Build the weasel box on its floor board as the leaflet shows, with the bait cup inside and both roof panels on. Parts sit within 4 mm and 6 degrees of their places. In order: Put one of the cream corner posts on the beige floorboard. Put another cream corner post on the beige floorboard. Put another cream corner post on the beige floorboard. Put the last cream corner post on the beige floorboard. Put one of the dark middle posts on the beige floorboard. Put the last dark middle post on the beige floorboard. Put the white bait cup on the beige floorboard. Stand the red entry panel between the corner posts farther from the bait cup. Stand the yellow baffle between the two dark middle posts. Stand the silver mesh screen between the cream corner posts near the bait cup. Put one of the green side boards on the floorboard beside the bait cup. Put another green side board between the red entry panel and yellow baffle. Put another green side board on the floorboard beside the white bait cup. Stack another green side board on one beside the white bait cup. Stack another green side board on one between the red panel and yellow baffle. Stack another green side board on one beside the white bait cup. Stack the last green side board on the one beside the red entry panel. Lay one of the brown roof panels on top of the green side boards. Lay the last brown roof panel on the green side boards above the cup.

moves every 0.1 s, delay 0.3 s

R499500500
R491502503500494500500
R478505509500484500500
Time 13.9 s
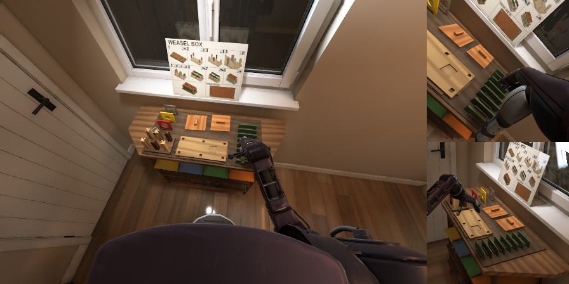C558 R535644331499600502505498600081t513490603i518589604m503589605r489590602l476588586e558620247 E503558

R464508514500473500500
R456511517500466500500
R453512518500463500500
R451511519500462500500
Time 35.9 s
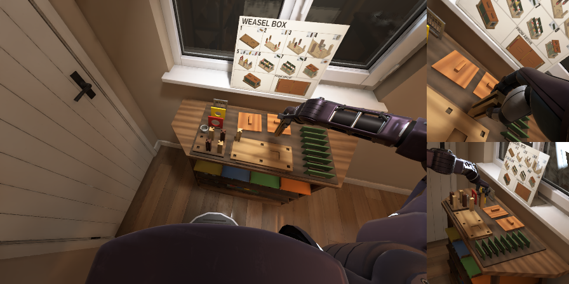C558 R581620351499600502523498597019t513524604i520555606m505555606r492535550l482534545e609550275 E503558

R520544496
R509545498
R503537499e492516512
R500523500
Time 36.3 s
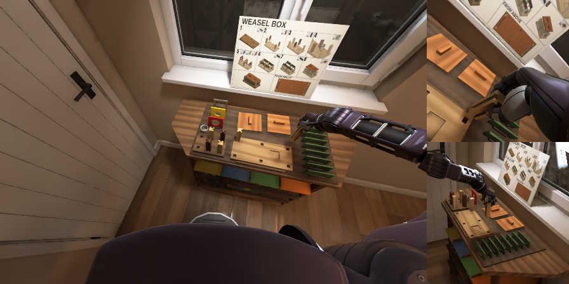C558 R599627348499600502523499597019t512524604i520555606m505555606r492535550l482534545e613552268 E503558

R499511500
hold
R499500499
hold
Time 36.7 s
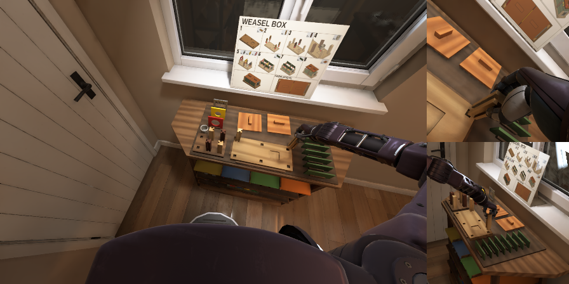C558 R602642347499600502523499597019t512524604i520555606m505555606r492535550l482534545e610559271 E503558

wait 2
R498502499500502499500
R497505499501504499500
R497506500501503499500
R498504500
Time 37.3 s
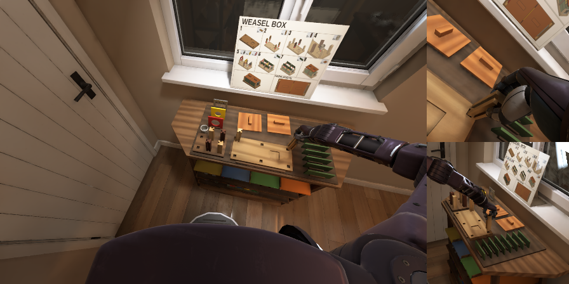C558 R602643347499600502523498597019t512524604i520555606m505555606r492535550l482534545e610559271 E503558

R498503500
R498503499
R499502499t501506499i499496499m500496498r500501499
hold
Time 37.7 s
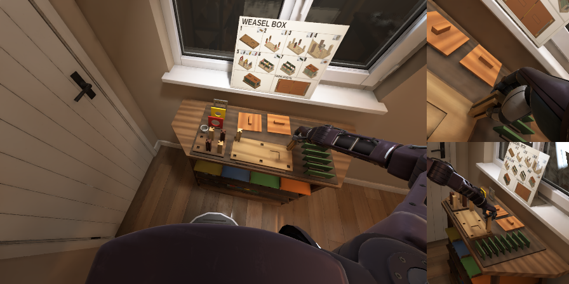C558 R602645347500600502526498596019t512524604i520555606m505555606r492535550l482534545e609561272 E503558

hold
hold
R499503500499500501500
R500506501499499502500
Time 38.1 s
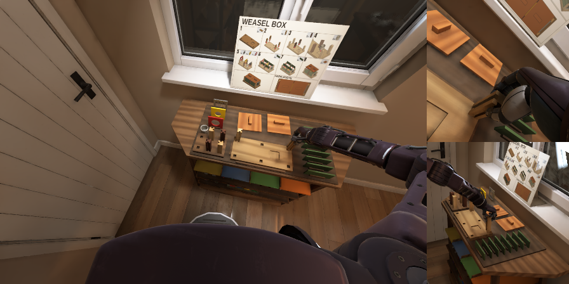C558 R602647347500600503526497596019t513523605i520554605m505555605r492535549l482534545e609562272 E503558

R500506501499499501500
R499505501t500505499i500498499m500498499
R498502500t500502500i500499500m500499500
Rt500499500i500501500m500501500
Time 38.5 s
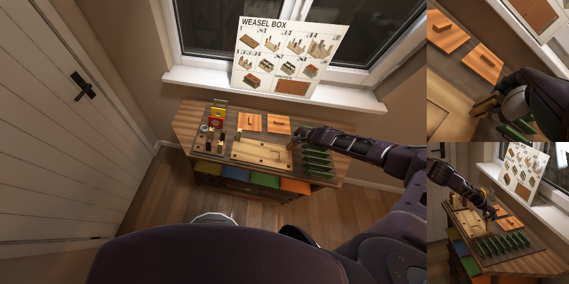C558 R602648347499600502526499597019t513523605i520554605m505554605r492536549l482534545e608563273 E503558

Rt500497500i500503500m500503500
Rt500495500i500505500m500505500
Rt500493500i500508500m500507500r500500502l500499502
Rt500496500i500506500m500505500
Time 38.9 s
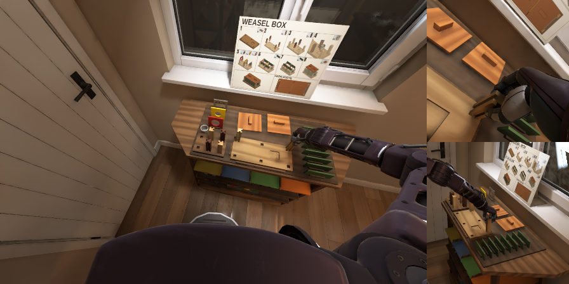C558 R602649347499600501525499597020t513522605i520555606m505555605r492536549l482534545e608563274 E503558

Ri500503500r500498503l501499503
Rr500499504l501499502
R499491499r500498503l501499502
R500477499r500500502l500500501
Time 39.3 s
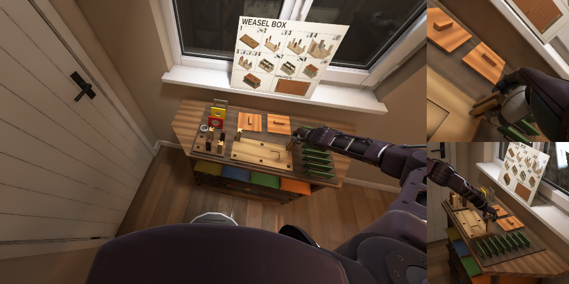C558 R602649347499600501526499597034t512516605i520562605m506562605r492535551l482533547e608563274 E503558

R489470501l500500501
R469475505
R451484508e493497514
R442492509r500500501e487503522
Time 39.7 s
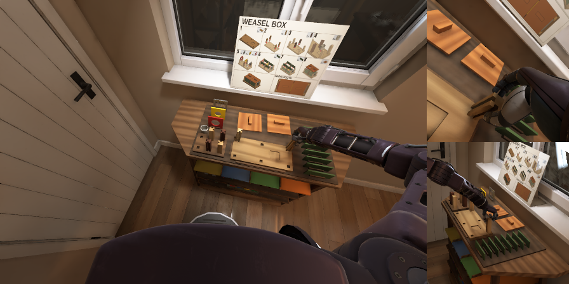C558 R602646347499600501525499597035t512516605i520563605m506563605r492533555l482532549e609561272 E503558

R439497509500499500500e483507525
R438500508e480510526
R439500508e476509529
R439500509500499500500
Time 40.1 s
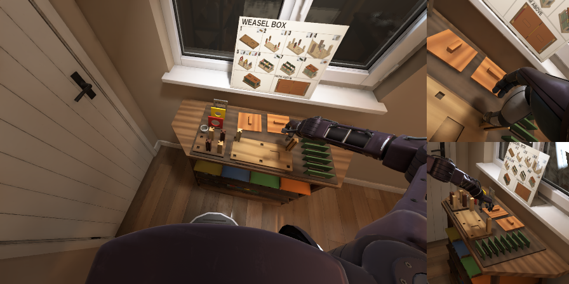C558 R586638350499600501526499597035t512516605i520563605m506563605r492534555l482532550e607559277 E503558

R439499511
R439499511
R438499510e462509529
R439500508e459509527
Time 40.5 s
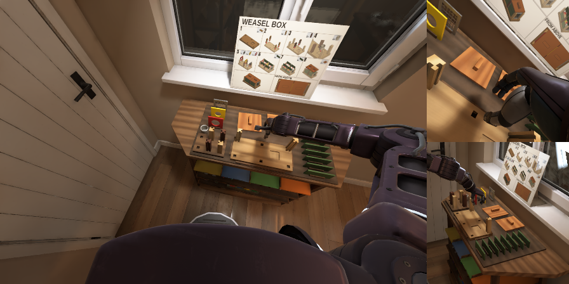C558 R562638354499600501524499597035t512516605i520563605m506563605r492534556l482532550e598563288 E503558

R439500508501499499500e456509525
R439501508e453509522
R438501509e449508520
R437500510500499500500e447508516
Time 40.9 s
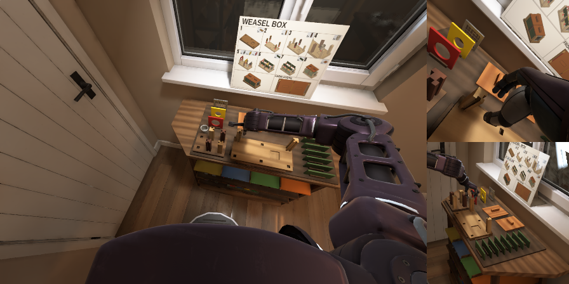C558 R538638358499600501524499597035t512516605i520563605m506563605r492534556l482532550e583567299 E503558

R443502508e450508511
R454505506e457508506
R471506503e471506502
R486504500
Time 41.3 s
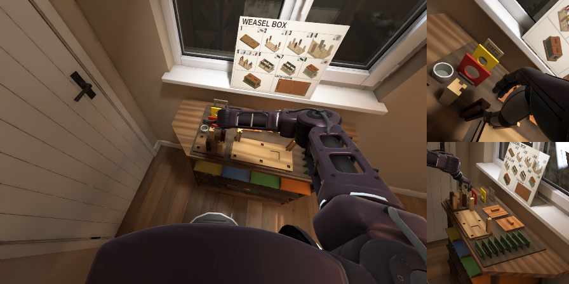C558 R517639361500600501523499597035t512516605i520563605m506563605r492534556l482532550e562571307 E503558

hold
hold
hold
hold
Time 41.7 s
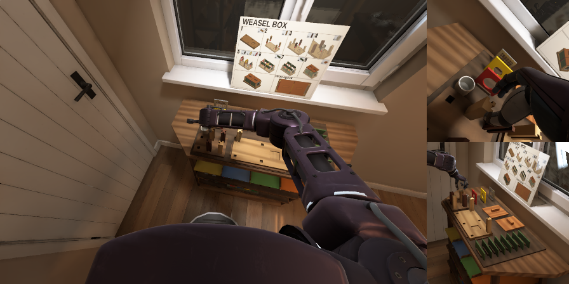C558 R500641364500600501523499597035t512516605i520563605m506563605r492534556l482532550e550573309 E503558

hold
R501502500
R502506501501500501500
R502513501
R501518500
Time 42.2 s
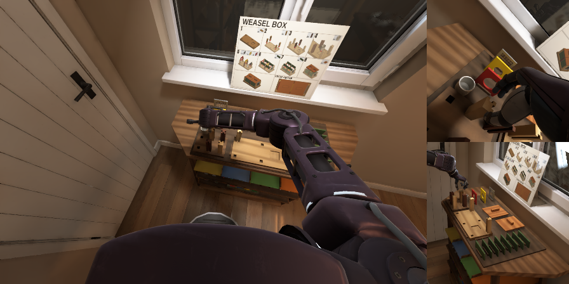C558 R500641364500600501522499597035t512516605i520563605m506563605r492534556l482532550e550573309 E503558

R500519500
R500516499
R499509499
hold
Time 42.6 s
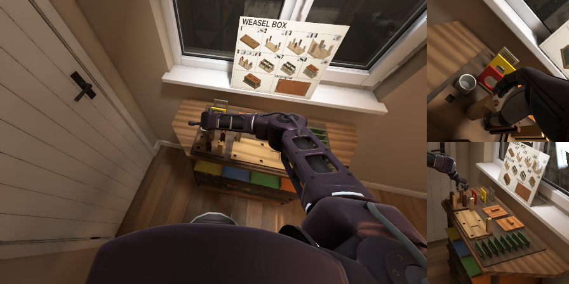C558 R501646364499600502523498597035t512516605i520563605m506563605r492534556l482532550e549576308 E503558

hold
Rt500507500i500494500m500495500
hold
Rt500506500i500494500m500495500
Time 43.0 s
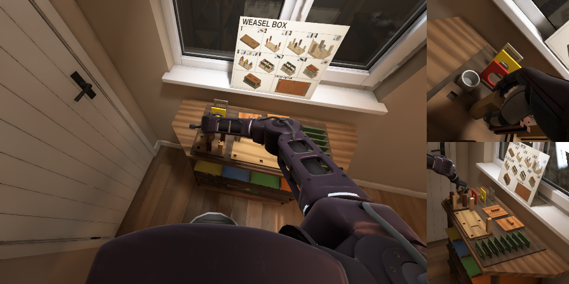C558 R501650365499600502522498597035t512516605i520563605m506563605r492534556l482532550e548579307 E503558

Rt500506500i500494500m500495500
Ri500494500m500495500
Rt500502499i500498499m500499500
Rt501508498i499497499m500499499r500500499
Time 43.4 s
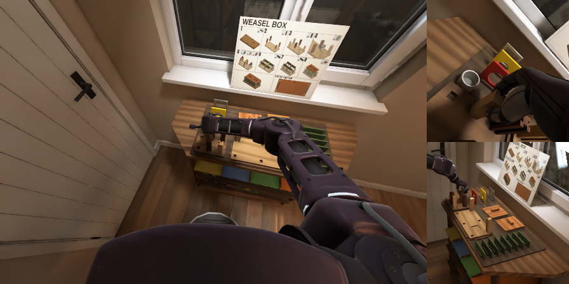C558 R501650364499600502522498597023t512522605i520557606m505557605r492534556l482532550e548579307 E503558

Rt501510497m500498499r500500497l500500498
R499498499i499496499
R499489499t501508498r500500497l501500498
R499478499m499496499l501501498
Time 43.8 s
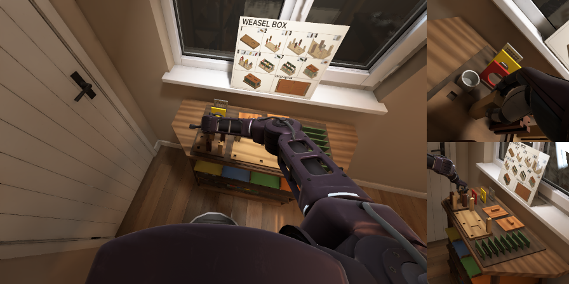C558 R501650365499600502522498597021t512522605i520555606m506556605r492534555l482532550e548579307 E503558

R500465498e512479508
R501457497r499501498e515474509
R505451493e520469508
R510450488l500501499e522461508
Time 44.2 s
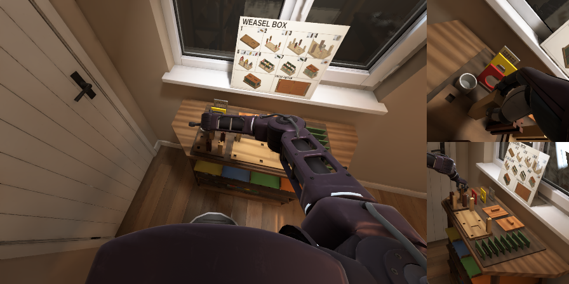C558 R501645364499600502522498597020t513523605i520556606m505556605r492534552l483533547e549577307 E503558

R520454480e530452505
R530466472e535450500
R537484466e536462494
R539501465499500499500e538482488
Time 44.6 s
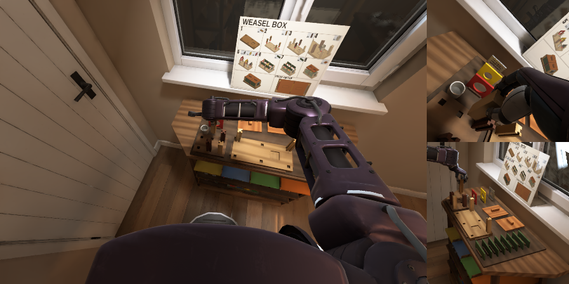C558 R504626361499600503522497597020t513523605i520556606m505556605r491535550l482534546e557565311 E503558

R537516465e535502485
R535527467e533513483
R529536473e523521485
R522542479e514525488
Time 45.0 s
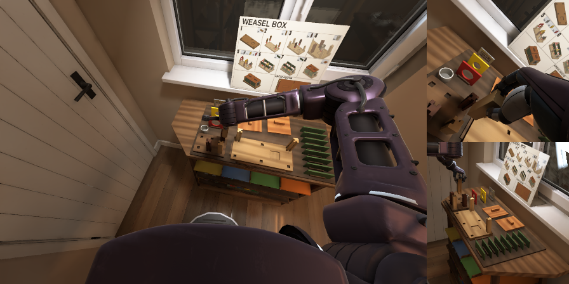C558 R519621349499600503522497597020t513523605i520556606m505556605r491535550l482534545e571550309 E503558

R512541486
R505534493t500507499i500495499r500500499l500500499
R501522497
R500512499
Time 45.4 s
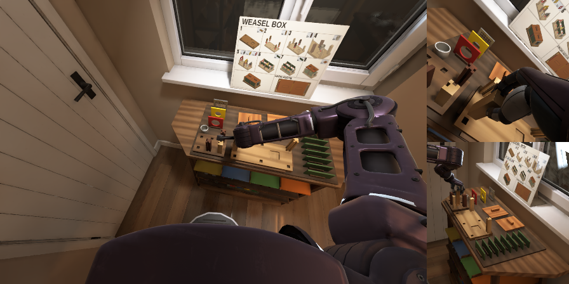C558 R530636339499600502522498597020t513523605i520556606m505556605r491535550l482534545e581557303 E503558

R500504499
hold
hold
hold
